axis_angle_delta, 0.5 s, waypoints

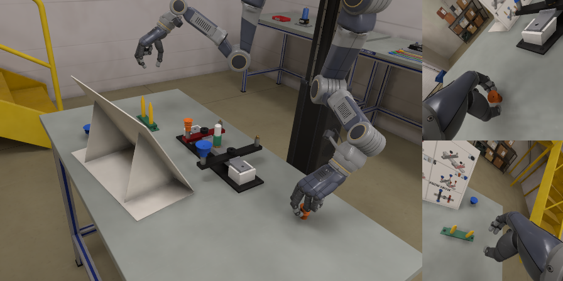R 425 -403 222, 0 0 -100, 97 -24 0, 37, tips 15 21 124, 23 72 125, 6 73 125, -10 41 66, -21 39 59. L 336 359 32, 0 0 -100, -96 27 0, 33, tips 15 -22 124, 24 -70 125, 6 -69 125, -10 -40 66, -22 -39 60. Base. Camera 962 792 635, -50 -71 -50, -83 55 5

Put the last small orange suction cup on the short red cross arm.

right position: 0.0 0.0 0.0; gripper: 3.7; thumb: 0.0 0.0 0.0; ring: 0.0 0.0 0.0; little: 0.0 0.0 0.0
left gripper: 1.8; thumb: 0.0 -0.7 0.0; index: 0.0 0.8 0.0; middle: 0.0 1.0 0.0; ring: 0.0 0.0 0.1; little: 0.0 0.0 0.0
base: 0.0 0.0 0.0
